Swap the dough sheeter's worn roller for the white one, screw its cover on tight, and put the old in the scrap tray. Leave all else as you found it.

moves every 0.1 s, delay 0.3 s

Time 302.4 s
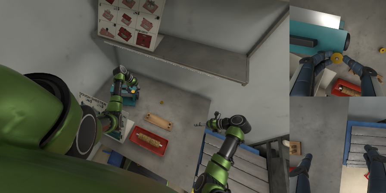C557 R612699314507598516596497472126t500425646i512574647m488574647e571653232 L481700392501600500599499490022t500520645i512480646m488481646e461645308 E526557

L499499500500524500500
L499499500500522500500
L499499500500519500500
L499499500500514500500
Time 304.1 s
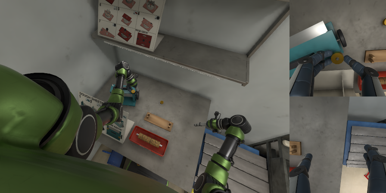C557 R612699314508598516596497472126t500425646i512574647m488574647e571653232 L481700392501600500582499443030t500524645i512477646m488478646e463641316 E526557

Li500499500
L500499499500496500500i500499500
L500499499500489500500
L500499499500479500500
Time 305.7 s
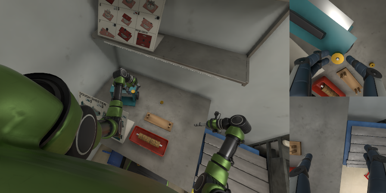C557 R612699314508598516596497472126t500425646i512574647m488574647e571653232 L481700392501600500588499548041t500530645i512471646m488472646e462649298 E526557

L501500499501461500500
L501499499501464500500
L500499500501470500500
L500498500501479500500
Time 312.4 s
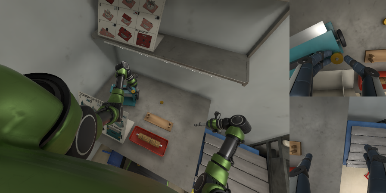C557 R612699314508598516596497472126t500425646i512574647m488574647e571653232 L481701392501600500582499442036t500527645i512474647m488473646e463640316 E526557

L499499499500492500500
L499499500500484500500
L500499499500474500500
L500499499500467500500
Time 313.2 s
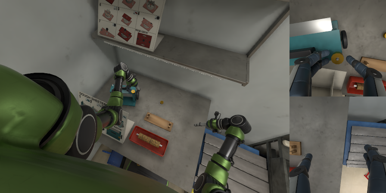C557 R612699314508598516596497472126t500425646i512574647m488574647e571653232 L481700392501600499597499476041t500530645i512471647m488472646e462644310 E526557

L500499498500461500500
L500499499500462500500
L500500499500462500500
L500500499501462500500
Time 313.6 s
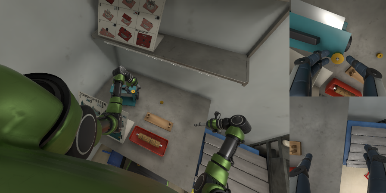C557 R612699314508598516596497472126t500425646i512574647m488574647e571653232 L481700392501600500598499522041t500530645i512471647m488472646e461648302 E526557

L500500499501461500500
L500499499501461500500
L500499498501461500500
L500499499501462500500
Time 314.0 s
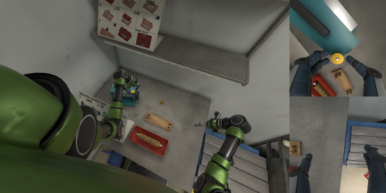C557 R612699314508598516596497472126t500425646i512574647m488574647e571653232 L481700392501600500578499562041t500530645i512471647m488472646e462650295 E526557

L500499499500467500500
L500499501500474500500
L500499500500484500500
hold
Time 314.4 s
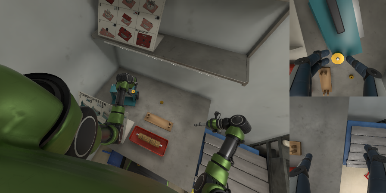C557 R612699314508598516596497472126t500425646i512574647m488574647e571653233 L481701392501600501548499588041t500530645i512471647m488471646e463651292 E526557

hold
hold
hold
Lt500496500i500505500m500504500
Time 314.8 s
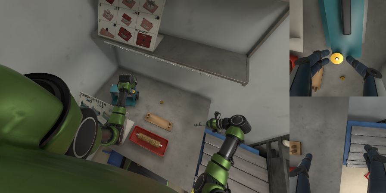C557 R612699314508598516596497472126t500425646i512574647m488574647e571653232 L481700392500600501531499595041t500530645i512471647m488471646e464652290 E526557

hold
Lt500496500i500505500m500504500
Lt500496500i500505500m500504500
Lt500496500i500505500m500504500
Lt500496500i500505500m500504500
Lt500496500i500502500m500504500
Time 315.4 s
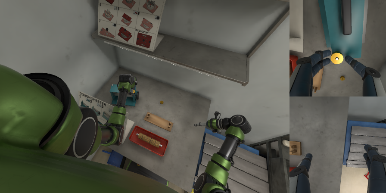C557 R612699314508598516596497472126t500425646i512574647m488574647e571653232 L481700392500600501531499595033t500526645i512476647m488475646e464652290 E526557

Lt500496501i500500499m500504501
Lt500501500m500504500
Lt500497499i500504499m500502499
Lt500491496i500510498m500506497
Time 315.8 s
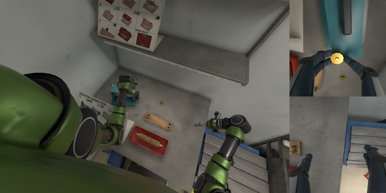C557 R612699314508598516596497472126t500425646i512574647m488574647e571653233 L481700392500600501531499595025t500522645i512479647m488479646e464652291 E526557

Lt500488496i500511498m500508497
L500499499500503500500t500489496i500510497
L500499499500507500500t500489496m500508497
L500499499500513500500i500510497
L500499499500518500500
L500499499501522500500
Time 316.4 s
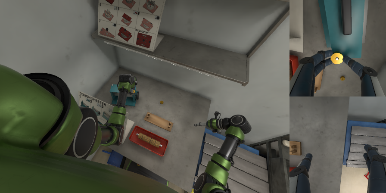C557 R612699314508598516596497472126t500425646i512574647m488574647e571653232 L481700392500600501532499595022t500520645i512480647m488481646e464652290 E526557

L500499499501524500500t500488496i500511497m500508498
L500499499500524500500
L500499499500524500500m500509498
L500499499500524500500m500509497
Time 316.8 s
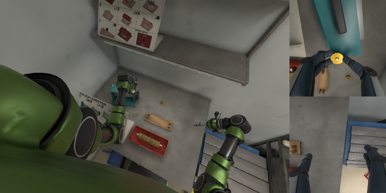C557 R612699314508598516596497472126t500425646i512574647m488574647e571653232 L481701392500600501551499586022t500520645i512480646m488481646e463651292 E526557

L499499498500524499500t500487495i500512496m500510496
L499499499500524499500
L500499499500524499500
L500499499500524500500t500485495i500513496m500510497
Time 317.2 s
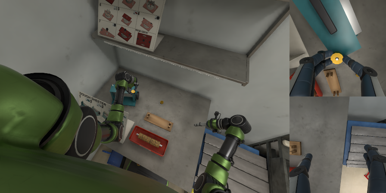C557 R612699314508598516596497472126t500425646i512574647m488574647e571653232 L481701392500600501574499568022t500520645i512480647m488481646e462650295 E526557

L500499499500524500500t500485494m500511496
L500499499500524500500
L500499499500524500500
L499499499500524500500
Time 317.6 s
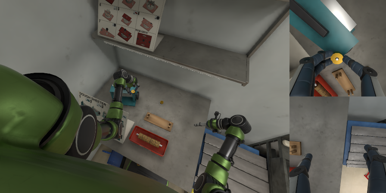C557 R612699314508598516596497472126t500425646i512574647m488574647e571653232 L481701392501600501588499548021t500520645i512481646m488481646e462649298 E526557

L499499499500523500500
L499499498500523499500
L499498499500524500500
L499498499500524500500
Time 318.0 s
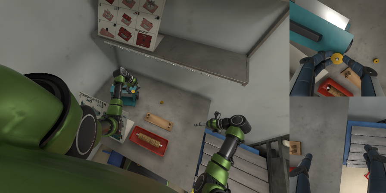C557 R612699314508598516596497472126t500425646i512574647m488574647e571653232 L481701392501600501598499517021t500519644i512481646m488481646e461647303 E526557

L499499499500524500500
L499499499500524500500
L499499499500524500500
L499499499499524500500
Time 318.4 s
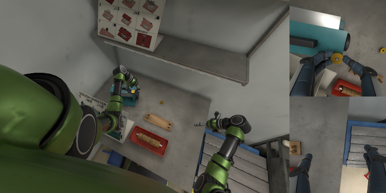C557 R612699314507598516596497472126t500425646i512574647m488574647e571653232 L481701392501600501600499493021t500520644i512481646m488482646e461646307 E526557

L499499499499524500500
L499499499500522500500
L500499499500519500500
L500499499500514500500
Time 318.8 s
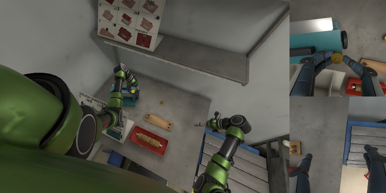C557 R612699314507598516596497472126t500425646i512574647m488574647e571653232 L481701392501600500593499462021t500520644i512481646m488482646e462642313 E526557

hold
hold
hold
hold
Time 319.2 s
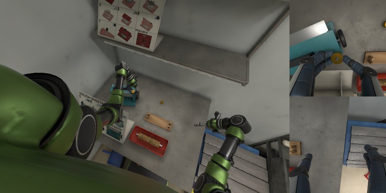C557 R612699314508598516596497472126t500425646i512574647m488574647e571653232 L481701392501600500583499445021t500520644i512481646m488482646e462641315 E526557

hold
hold
L499498500
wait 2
Lt500492497i500506498m500506498
Lt500499500i500500501m500501500
Lt500501500i500498500m500498500
Lt500502500i500497500m500497500
Lt500503500i500496500m500496500
Lt500507500i500492500m500492500
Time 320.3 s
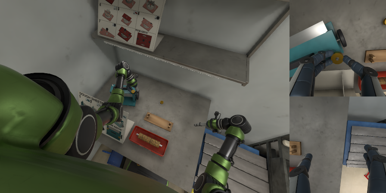C557 R612699314508598516596497472126t500425646i512574647m488574647e571653232 L481700393501600500582499443023t500521645i512480647m488481646e463640316 E526557

Lt500508500
Lt500505501
Lm500497501
hold
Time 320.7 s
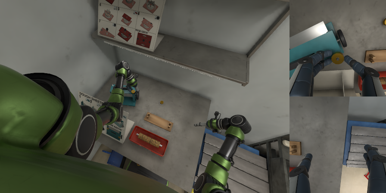C557 R612699314508598516596497472126t500425646i512574647m488574647e571653232 L481700393501600500582499442035t500527645i512475647m488475646e463640316 E526557

L500499499500496500500
L500499499500488500500
L500499499500479500500
L500499499500470500500
